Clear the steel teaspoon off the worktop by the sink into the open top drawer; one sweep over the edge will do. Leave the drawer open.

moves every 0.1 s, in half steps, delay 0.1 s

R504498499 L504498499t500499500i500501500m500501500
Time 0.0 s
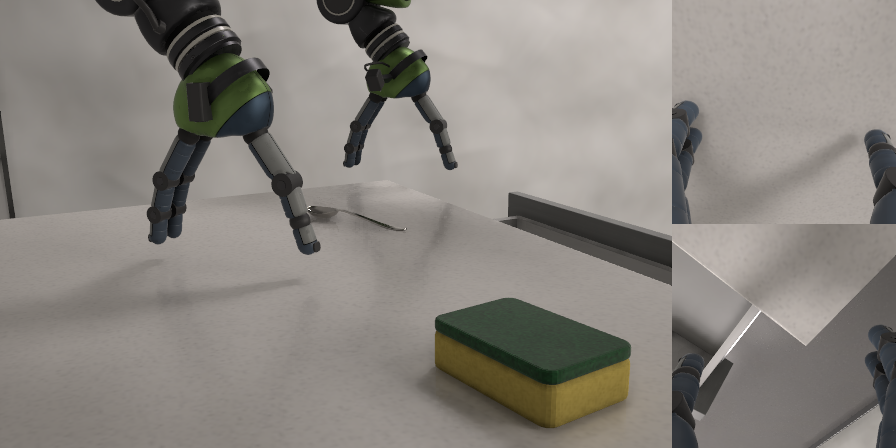C513 R524534508500600500409500540126t500425646i512574647m488574647e582448482 L479534407500600500591500459126t500575645i512426647m488426647e538448381

L504498499500498500500t500497501i500502501m500502501
L504498501500494500500t500492503i500506502m500506502
L504498504501486501500t500498500i500501500m500501500
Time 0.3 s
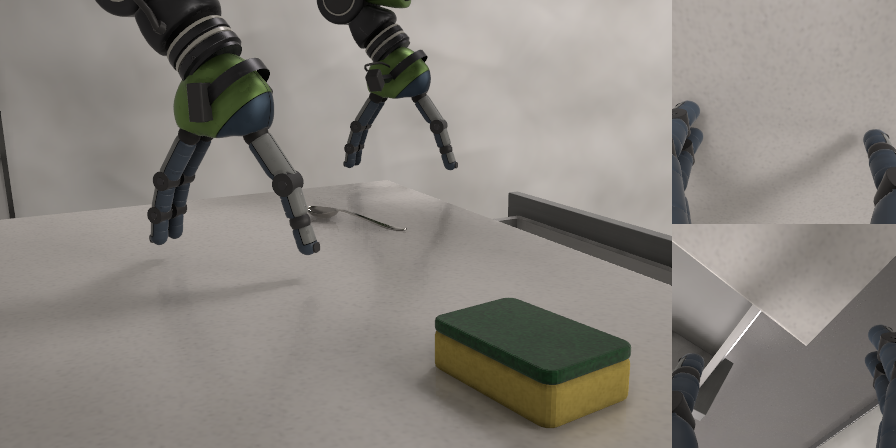C513 R524534508500600500409500540126t500425646i512574647m488574647e582448482 L479534407500600500592500460126t500573646i512427647m488427647e538448381

L507496507501480501500t500491503i500507502m500507502
L508496509500472500500t500500498i500501499m500501499
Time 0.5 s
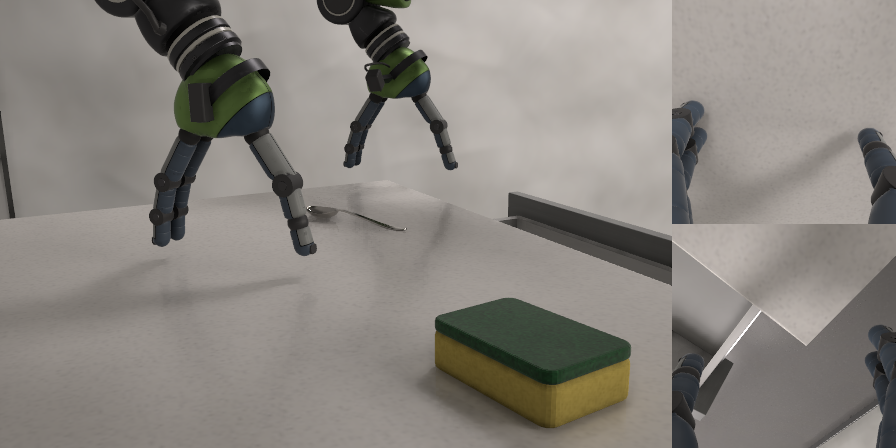C513 R524534508500600500409500540126t500425646i512574647m488574647e582448482 L479534408500600500593500463123t500570647i512430648m488430648e538448381

L510496513500466500500t500499498i500502499m500502499
L510498516500460500500i500501498m500501498
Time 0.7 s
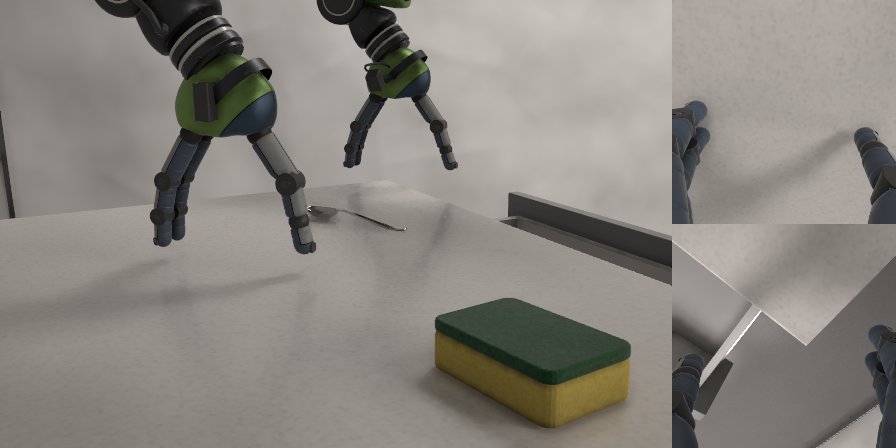C513 R524534508500600500409500540126t500425646i512574647m488574647e582448482 L480534408500600500595500468117t500567648i512432648m488432648e538448381

L510498516500456500500t500497499i500502499m500502499
L510496516500452500500t500496500i500504500m500504500
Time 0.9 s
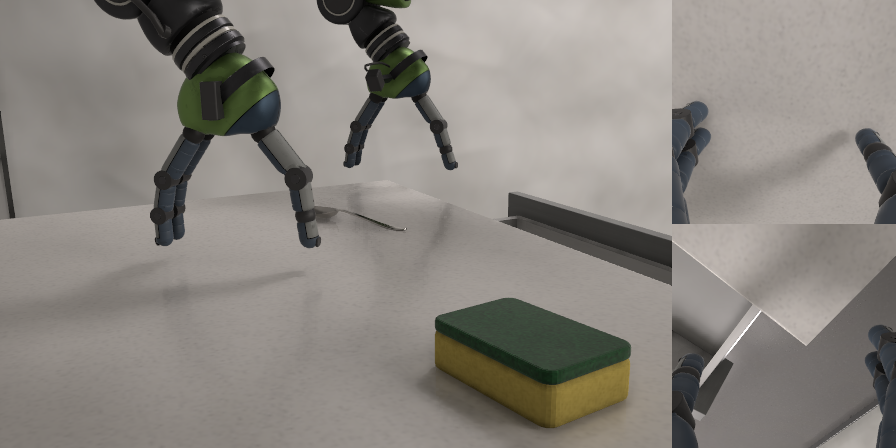C513 R524534508500600500409500540126t500425646i512574647m488574647e582448482 L480534410500600500598500481117t500568646i512433647m488433647e538449381

L510496516501450499500t500498500i500501500m500501500
L510494518501450499500t500491502i500507502m500507502
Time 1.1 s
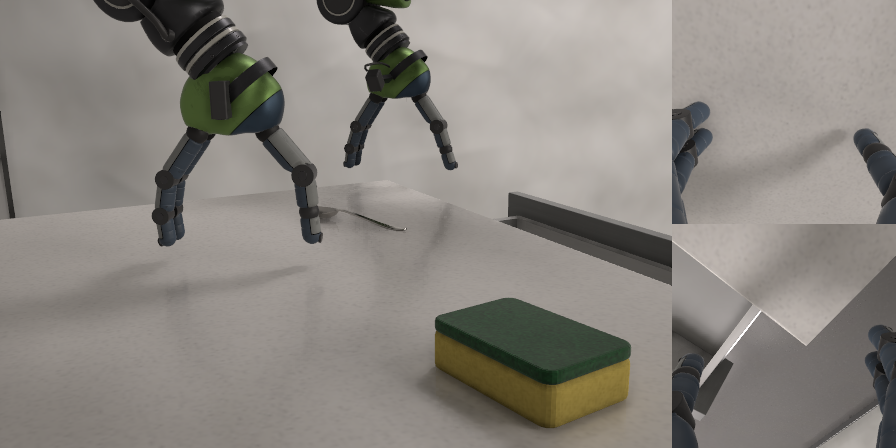C513 R524534508500600500409500540126t500425646i512574647m488574647e582448482 L481534411500600500600500494112t500565646i512435647m488435647e539450380

L508494520503450500500t500496500i500504500m500504500
L510494521501452501500t500497499
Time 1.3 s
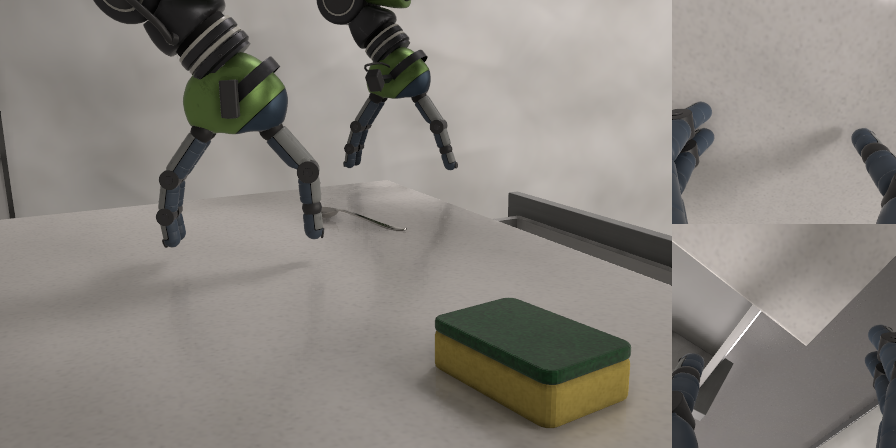C513 R524534508500600500409500540126t500425646i512574647m488574647e582448482 L481534412500600500600500505109t500563646i512437647m488437647e539450379

L511496520501452501500t500498499i500502499m500502499
L511494520500450500500t500496499i500503499m500503499
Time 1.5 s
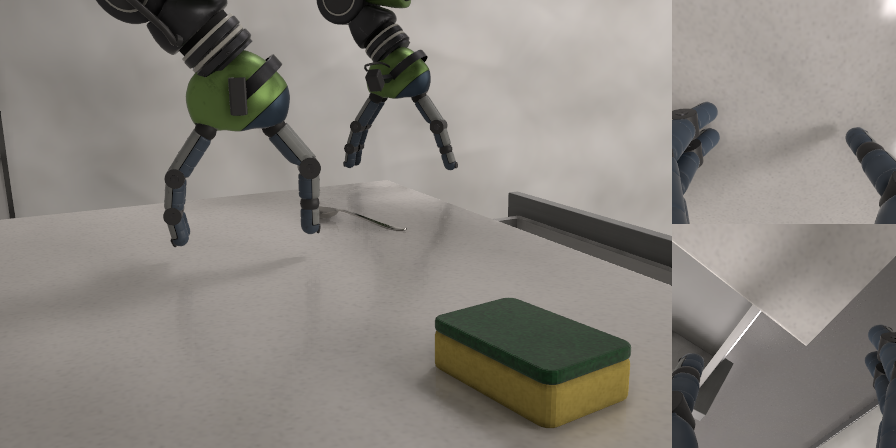C513 R524534508500600500409500540126t500425646i512574647m488574647e582448482 L482534414500600500598500518103t500560646i512440647m488440647e541452379

L511494520500450500500t500495500i500504500m500504500
L511494520501450499500t500495500i500505500m500505500
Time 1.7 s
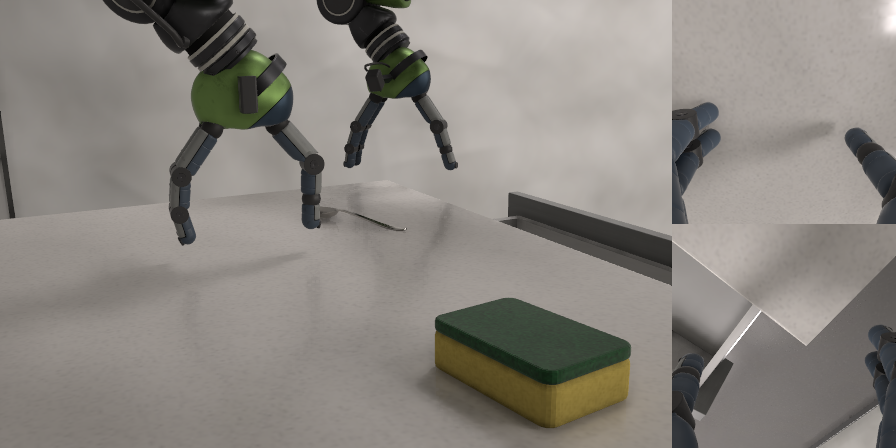C513 R524534508500600500409500540126t500425646i512574647m488574647e582448482 L482533416500600500595500531099t500558645i512442647m488442647e543453378

L511496520501450499500t500496500i500505500m500505500
L511498520501450501500t500496500i500505500m500505500
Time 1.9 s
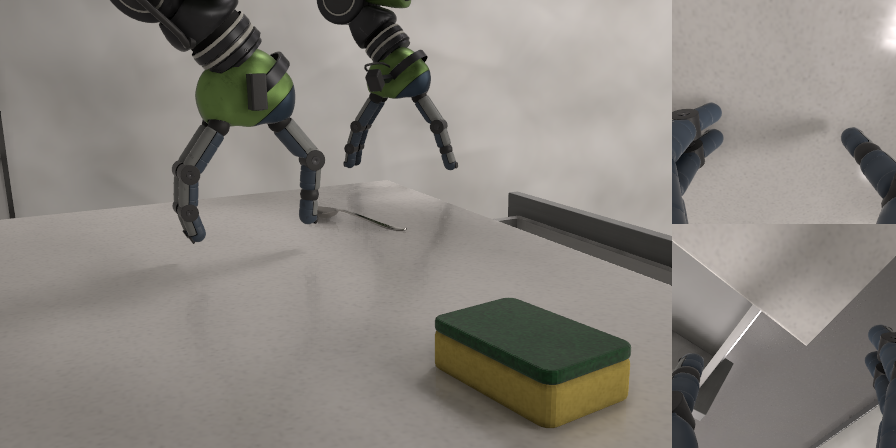C513 R524534508500600500409500540126t500425646i512574647m488574647e582448482 L483533418500600500588500547092t500554645i512445647m488445647e546456377

L511496520501450501500t500496500i500505500m500505500
L513498519501452501500t500496500i500505500m500505500
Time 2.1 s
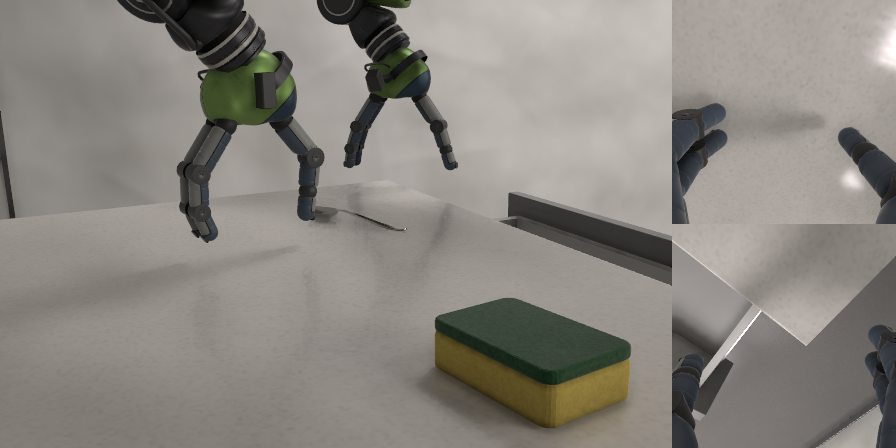C513 R524534508500600500409500540126t500425646i512574647m488574647e582448482 L484533419500600500581500559087t500552645i512448647m488448647e548458376

L513498519500452500500t500499500i500501500m500501500
L513500519501452499500t500491500i500506500m500506500
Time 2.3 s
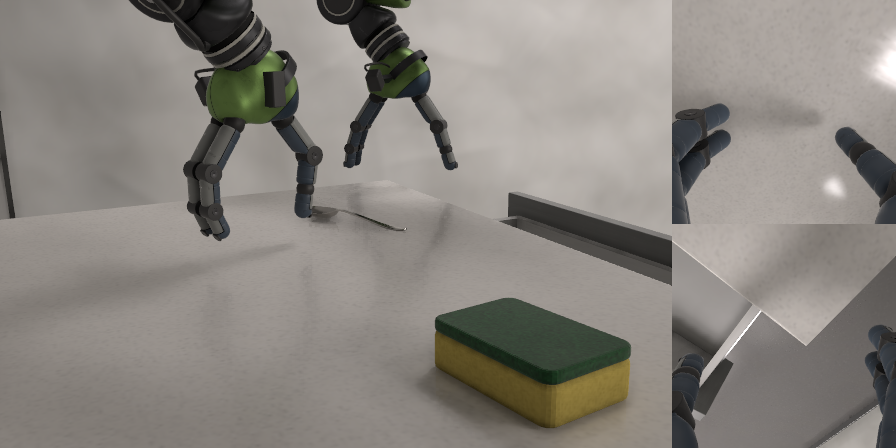C513 R524534508500600500409500540126t500425646i512574647m488574647e582448482 L484533421500600500575500567083t500550645i512450647m488450647e549459375

L511500520500450500500t500495500i500504500m500504500
L513500519501450501500t500495500i500505500m500505500
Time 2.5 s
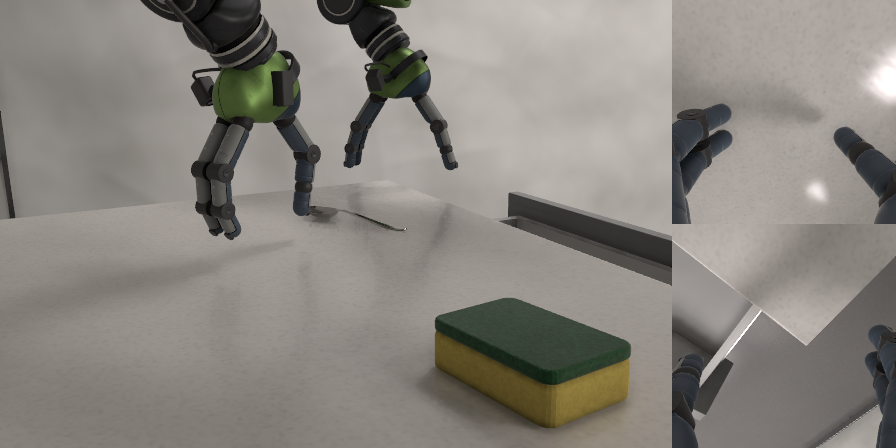C513 R524534508500600500409500540126t500425646i512574647m488574647e582448482 L485533423500600500563500578076t500546645i512453647m488453647e553461374

L513500519501450501500t500497500
L514500517501450501500t500489499i500508500m500508500
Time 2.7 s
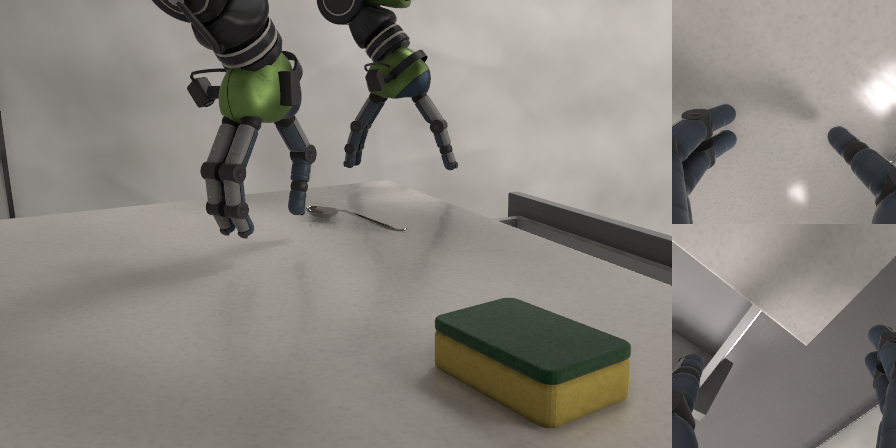C513 R524534508500600500409500540126t500425646i512574647m488574647e582448482 L486533424500600500551500586072t500544645i512455647m488455647e556463374

L514500520501450501500t500496500i500504500m500504500
L514500520500450500500t500498500i500505500m500505500
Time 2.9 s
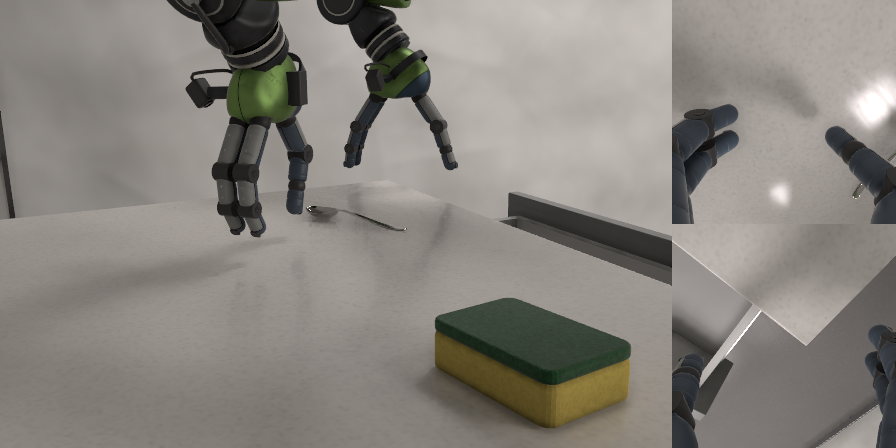C513 R524534508500600500409500540126t500425646i512574647m488574647e582448482 L487533426500600500539500592062t500538645i512459647m488459647e559464373

L514500520501452499500t500497500i500502500m500502500
L513498519503452500500t500490499i500507499m500507499
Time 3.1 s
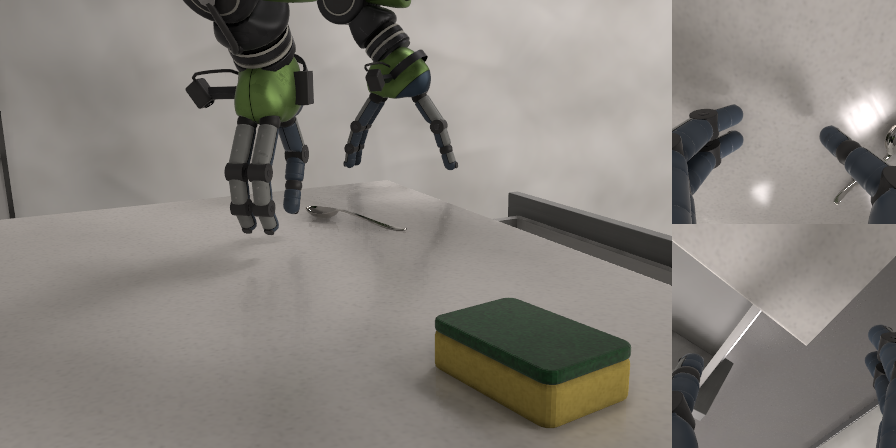C513 R524534508500600500409500540126t500425646i512574647m488574647e582448482 L488533427500600500529500596061t500538645i512460647m488460647e560465373

L513500519501450501500t500498500i500502500m500502500
L513500519501450501500t500493499i500507499m500507499
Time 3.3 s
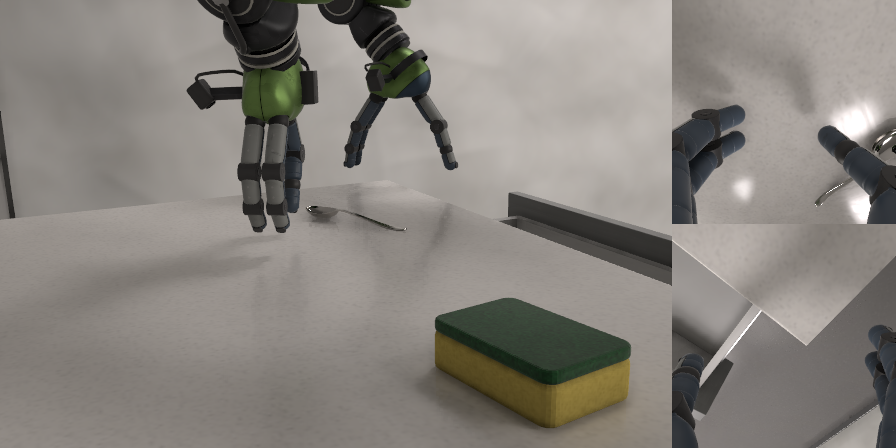C513 R524534508500600500409500540126t500425646i512574647m488574647e582448482 L488533429500600500516500599055t500534645i512462646m488462646e562466372

L514500520500450500500t500501501i500504501m500504501
L514502520500452500500t500494500i500505500m500505500
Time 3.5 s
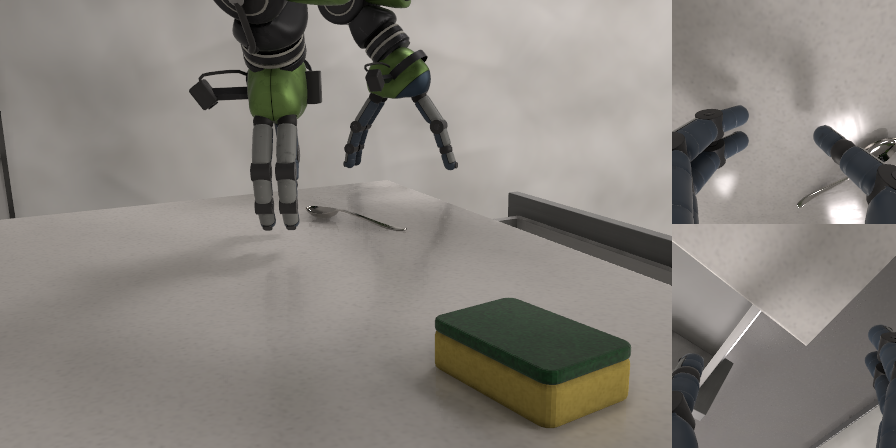C513 R524534508500600500409500540126t500425646i512574647m488574647e582448482 L489533430500600500503500600050t500532645i512465646m488465646e565467372

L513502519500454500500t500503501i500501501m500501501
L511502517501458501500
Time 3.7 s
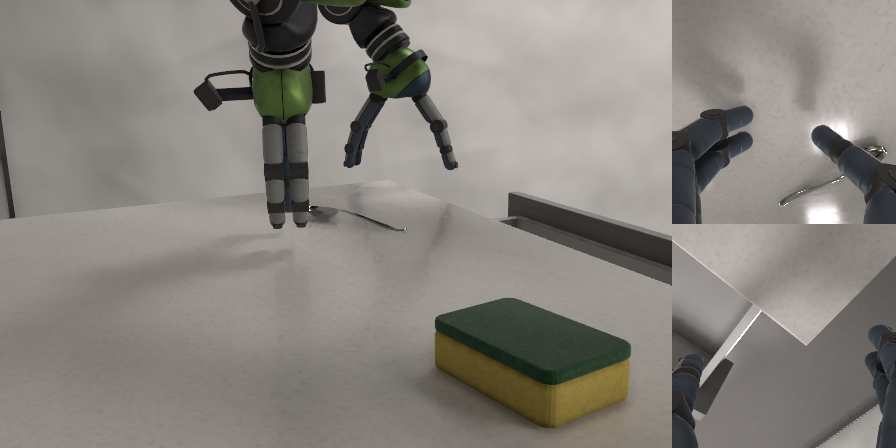C513 R524534508500600500409500540126t500425646i512574647m488574647e582448482 L490534432500600500489500599045t500530645i512468647m488468647e567468372

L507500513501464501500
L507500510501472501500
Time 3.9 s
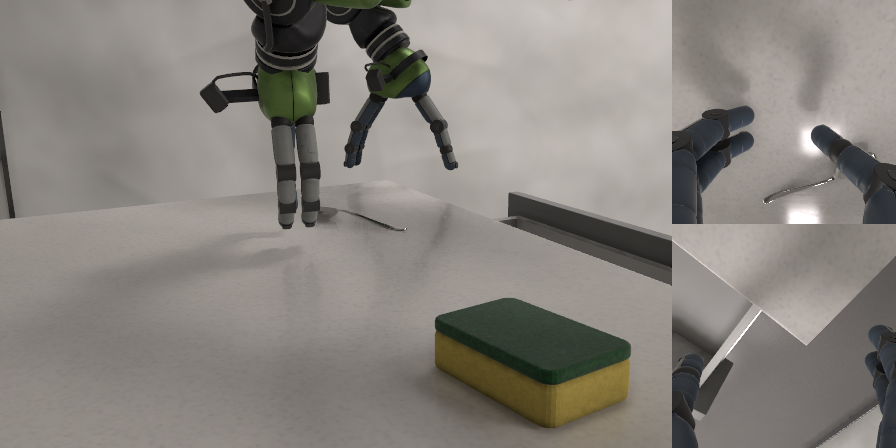C513 R524534508500600500409500540126t500425646i512574647m488574647e582448482 L491534433500600500477500597047t500532646i512468647m488468647e569469372

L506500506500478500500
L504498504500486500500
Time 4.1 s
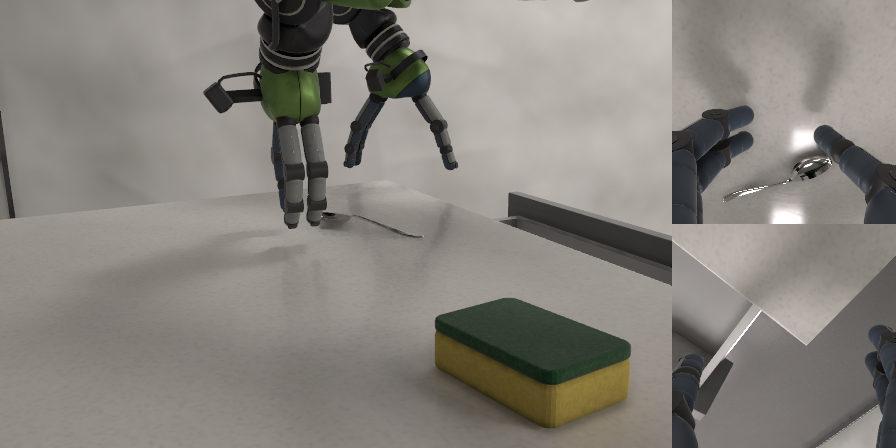C513 R524534508500600500409500540126t500425646i512574647m488574647e582448482 L491534434500600501469499595048t500533646i512468647m488468647e570469372

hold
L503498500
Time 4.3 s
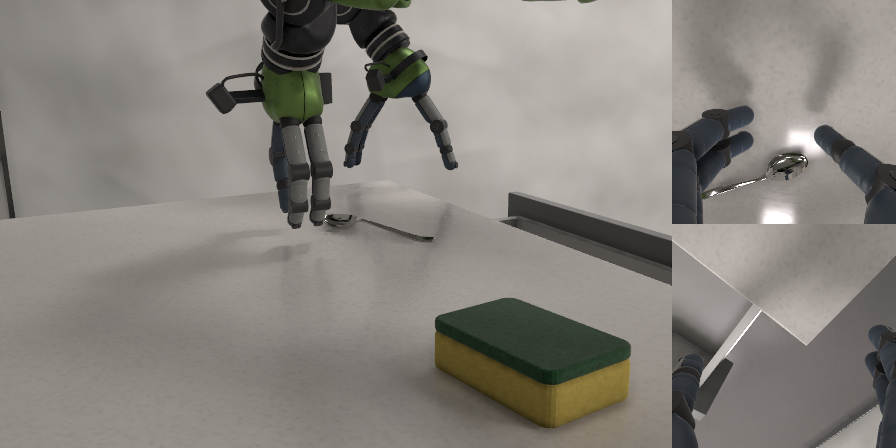C513 R524534508500600500409500540126t500425646i512574647m488574647e582448482 L492534435500600501464499593048t500533646i512468647m488468647e571469372

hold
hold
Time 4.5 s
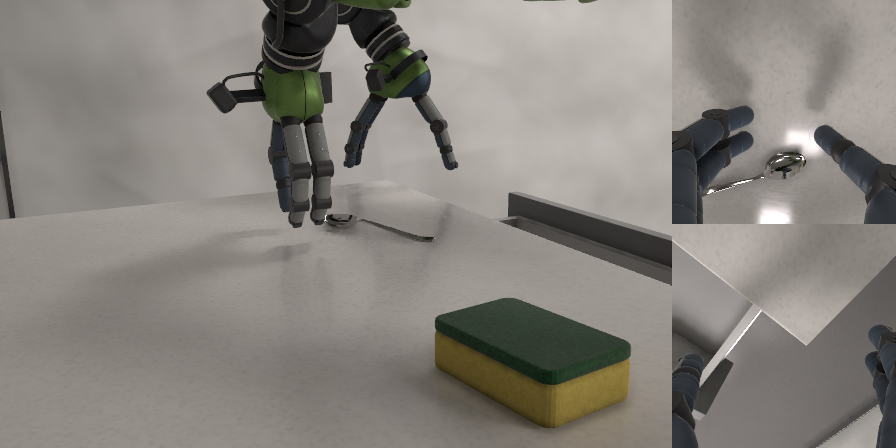C513 R524534508500600500409500540126t500425646i512574647m488574647e582447482 L492534435500600501463499593048t500533646i512468647m488468647e571469372

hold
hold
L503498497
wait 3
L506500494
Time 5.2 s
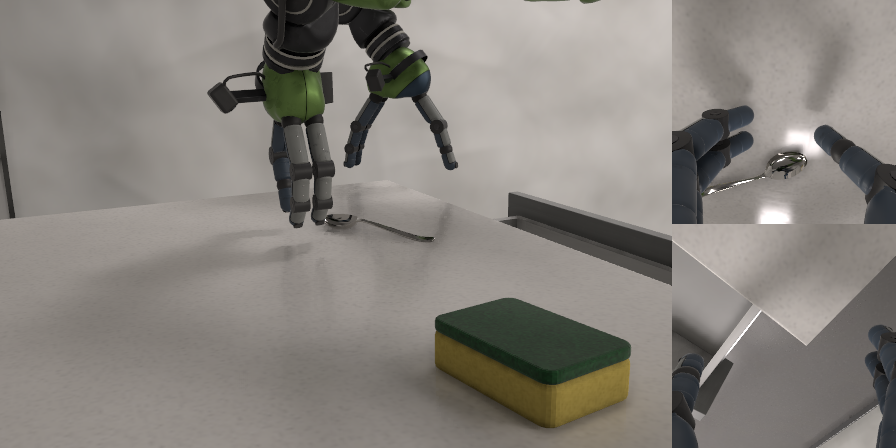C513 R524534508500600500409500540126t500425646i512574647m488574647e582448482 L492534435500600501463499593048t500533646i512468647m488468647e571469371

L510502493
L514506486499498501500
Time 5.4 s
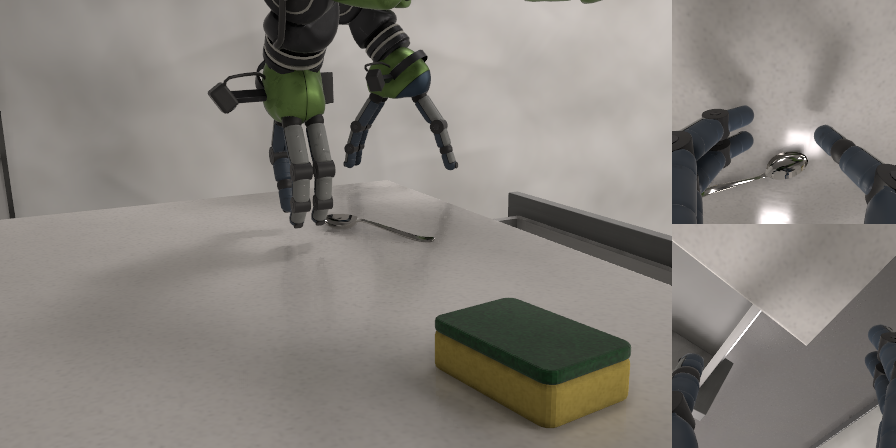C513 R524534508500600500409500540126t500425646i512574647m488574647e582448482 L492534434500600501463500593048t500533646i512468647m488468647e572469371

L517510483
L520512480
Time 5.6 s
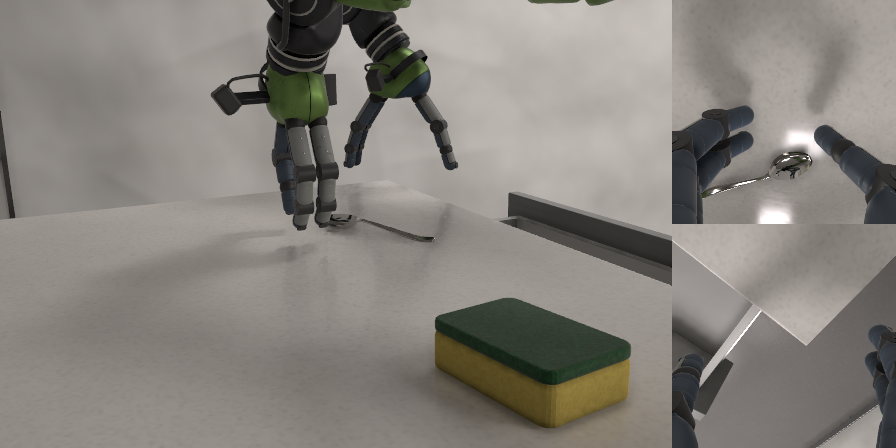C513 R524534508500600500409500540126t500425646i512574647m488574647e582448482 L493535433500600500463500593048t500533646i512468647m488468647e572470371

L520512480499500499500
L519512482
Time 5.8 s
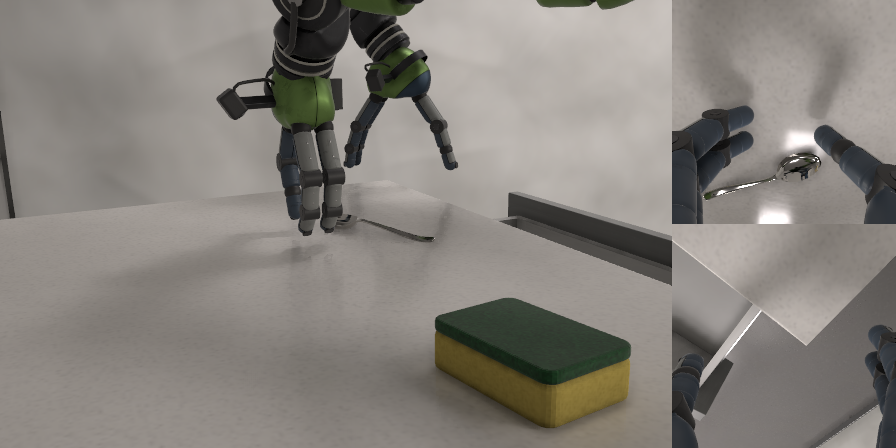C513 R524534508500600500409500540126t500425646i512574647m488574647e582448482 L495536432499600500462500593048t500533646i512468647m488468647e575471369

L516510485
L513508490
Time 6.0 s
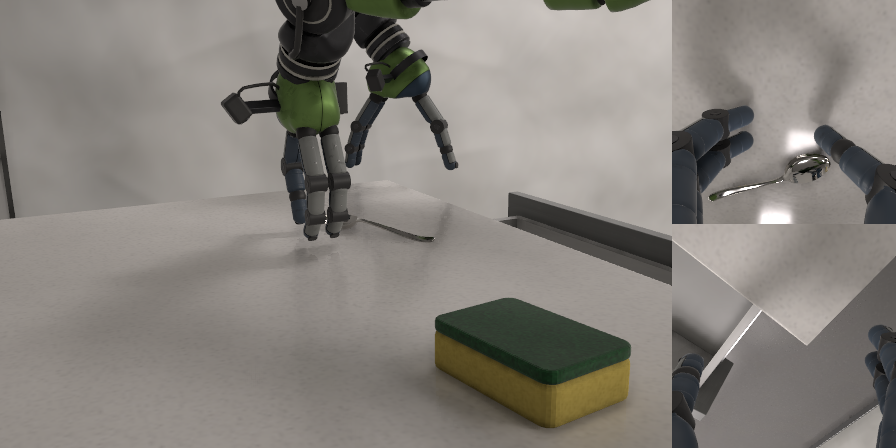C513 R524534508500600500409500540126t500425646i512574647m488574647e582447482 L496537430500600499462501593048t500533646i512468647m488468647e576471368

L509504494
L506502497
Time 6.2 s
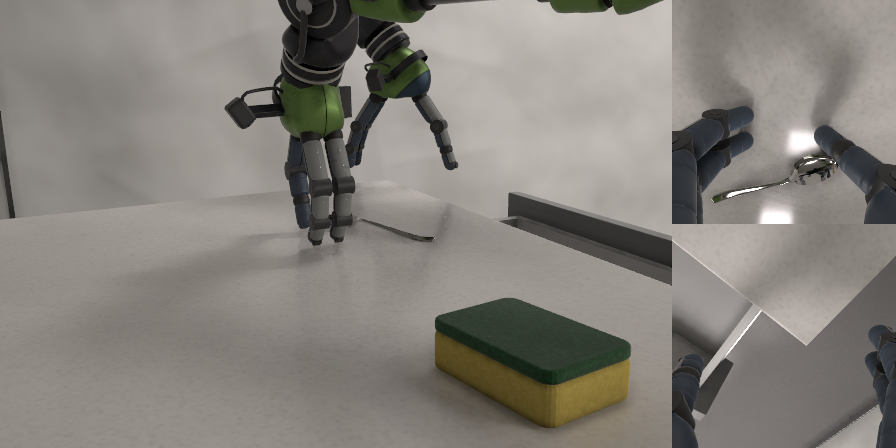C513 R524534508500600500409500540126t500425646i512574647m488574647e582447482 L497538430500600499462501593048t500533646i512468647m488468647e576471368

hold
hold
L507500501
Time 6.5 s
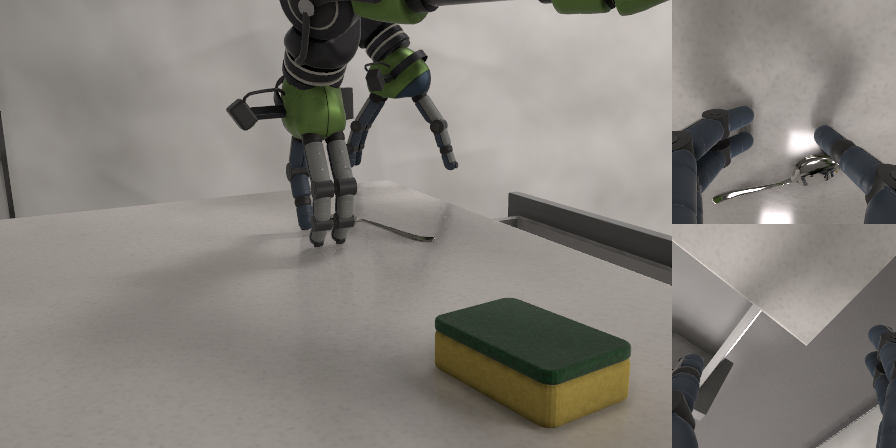C513 R524534508500600500409500540126t500425646i512574647m488574647e582447482 L497538430500600499462501593048t500533646i512468647m488468647e577471368

L511500503
L518500507
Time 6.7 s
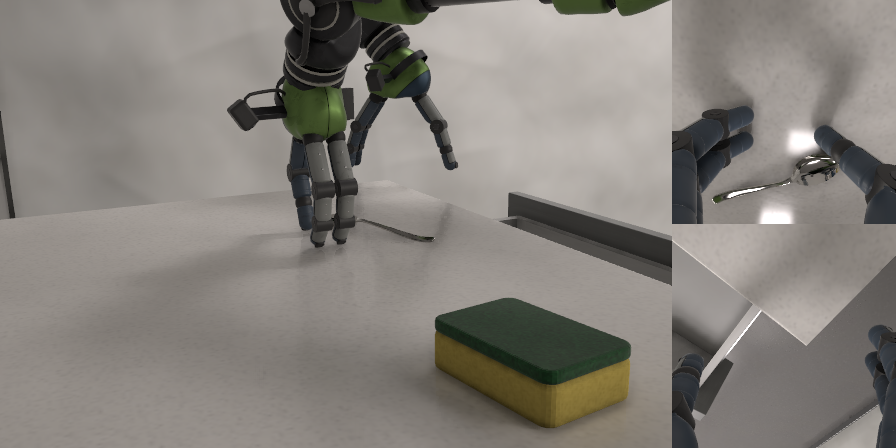C513 R524534508500600500409500540126t500425646i512574647m488574647e582447482 L498538430500600499462501593048t500533646i512468647m488468647e577471368

L524500510
L528500514500502500500
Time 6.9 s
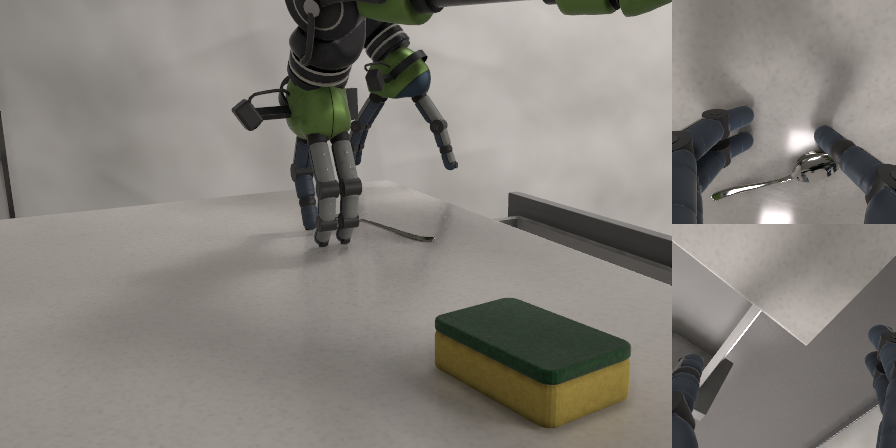C513 R524534508500600500409500540126t500425646i512574647m488574647e582447482 L499538431500600499462501593048t500533646i512468647m488468647e578472368

L530500519
L529498522
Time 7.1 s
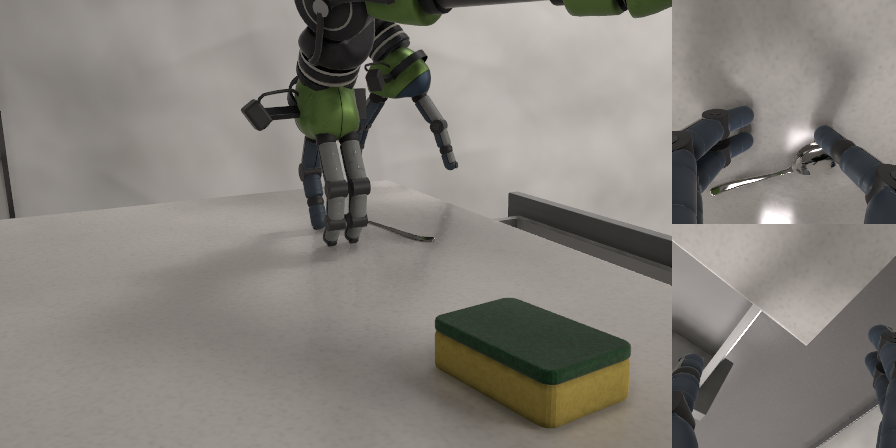C513 R524534508500600500409500540126t500425646i512574647m488574647e582447482 L501538432500600499463501593048t500533646i512468647m488468647e578472368

L531496523
L532496522500502500500
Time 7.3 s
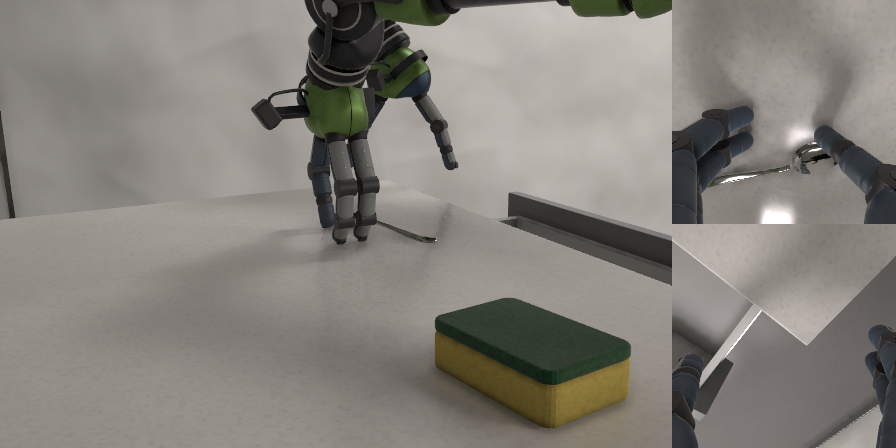C513 R524534508500600500409500540126t500425646i512574647m488574647e582447482 L504538434500600499463501593048t500533646i512468647m488468647e580472368

L534498520
L535498519
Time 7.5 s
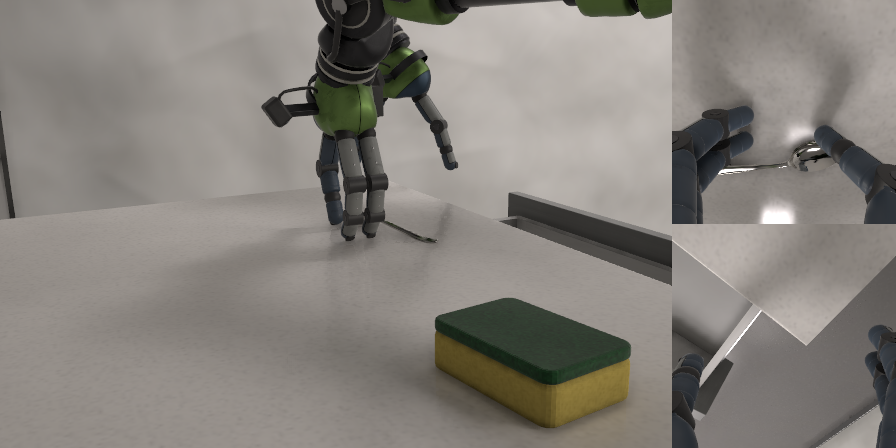C513 R524534508500600500409500540126t500425646i512574647m488574647e582447482 L505538435500600499463501593048t500533646i512468647m488468647e580472368

L535500516
L535498519500502500500
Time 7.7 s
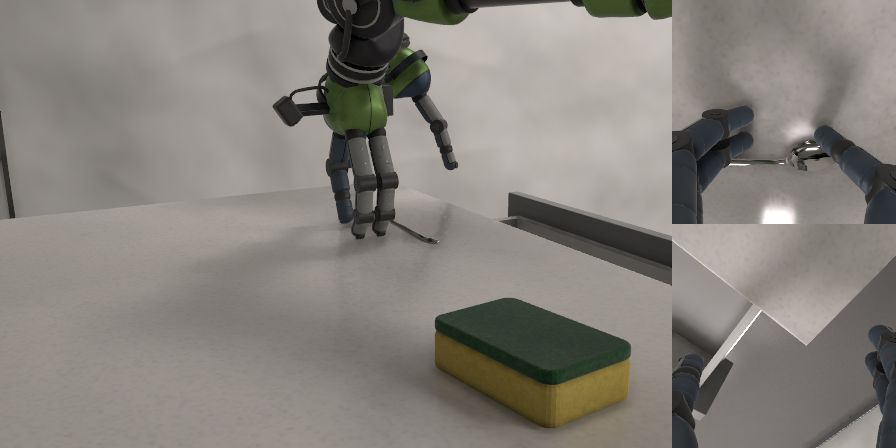C513 R524534508500600500409500540126t500425646i512574647m488574647e582447482 L509538437500600499464501593048t500533646i512468647m488468647e582473367

L534500520
L534500520
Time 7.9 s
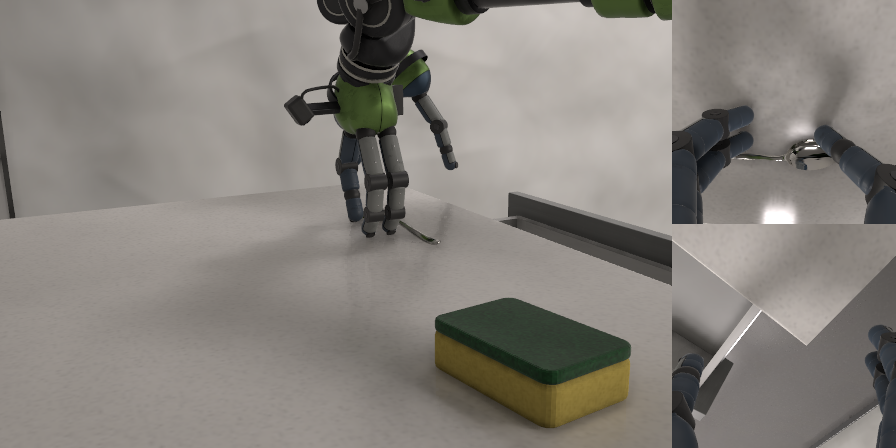C513 R524534508500600500409500540126t500425646i512574647m488574647e582447482 L511538438500600499464501593048t500533646i512468647m488468647e583473367

L537502517
L537502515
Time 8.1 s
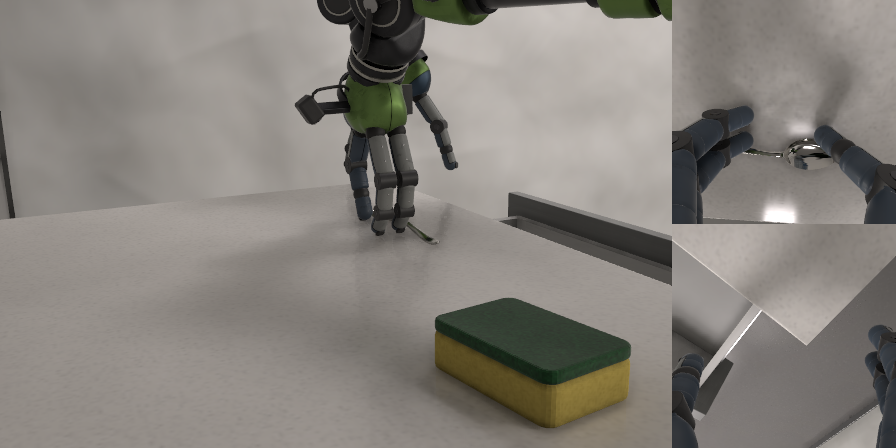C513 R524534508500600500409500540126t500425646i512574647m488574647e582447482 L514538440500600499464501593048t500533646i512468647m488468647e584473367

L538502513500502500500
L537500512
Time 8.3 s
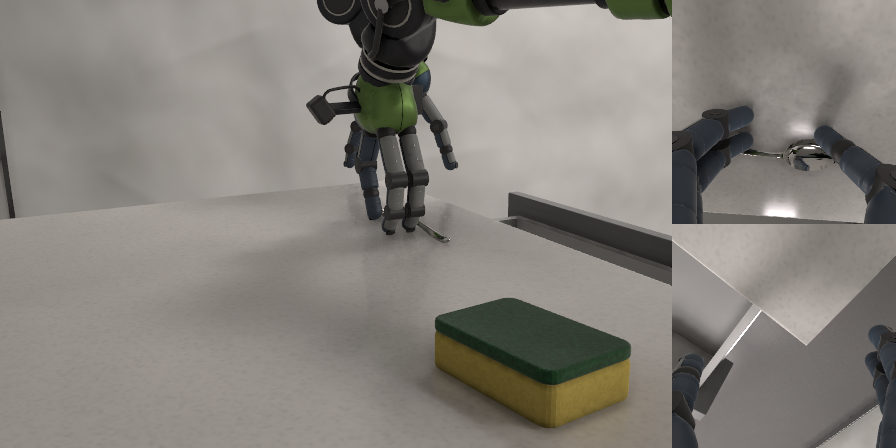C513 R524534508500600500409500540126t500425646i512574647m488574647e582447482 L517538441500600499465501594048t500533646i512468647m488468647e586473366

L535498513
L535498513500502500500
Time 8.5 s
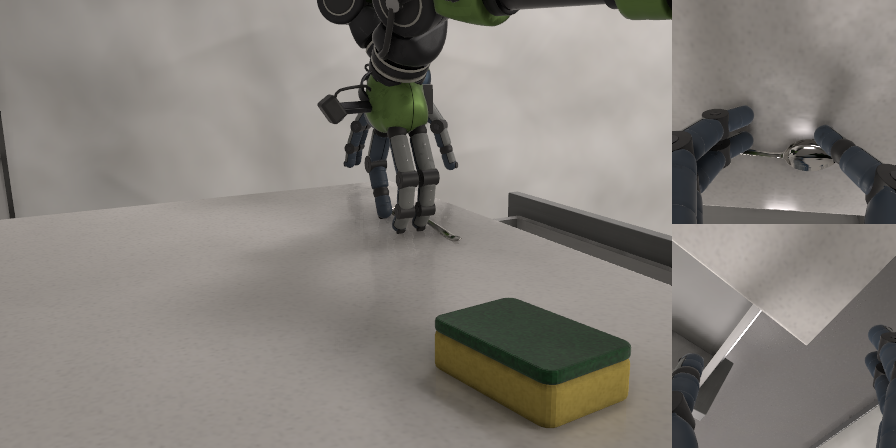C513 R524534508500600500409500540126t500425646i512574647m488574647e582447482 L519538442500600499465501594048t500533646i512468647m488468647e586473366

L537498515
L537498515
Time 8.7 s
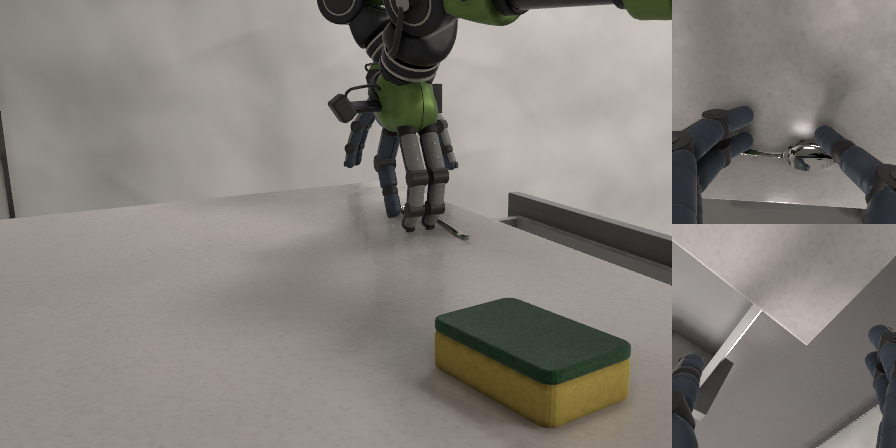C513 R524534508500600500409500540126t500425646i512574647m488574647e582447482 L522538444500600499466501594048t500533646i512468647m488468647e588474365

L535498513
L537500512500502500500
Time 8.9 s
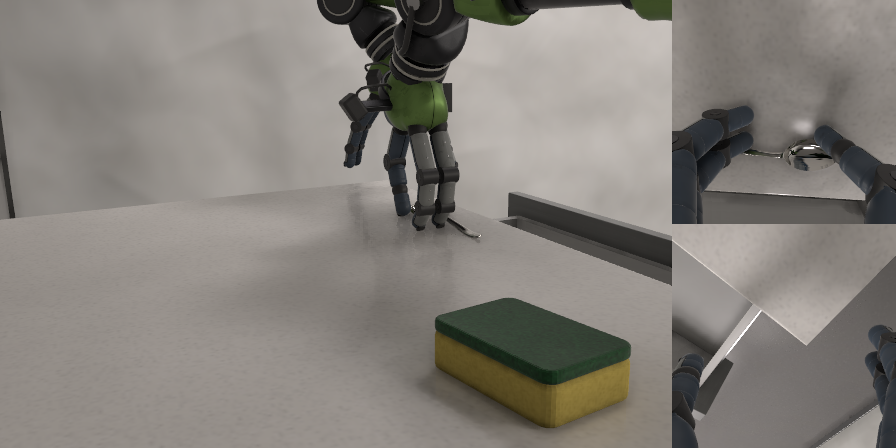C513 R524534508500600500409500540126t500425646i512574647m488574647e582447482 L525538445500600499466501594048t500533646i512468647m488468647e589474365

L537500512
L538500510
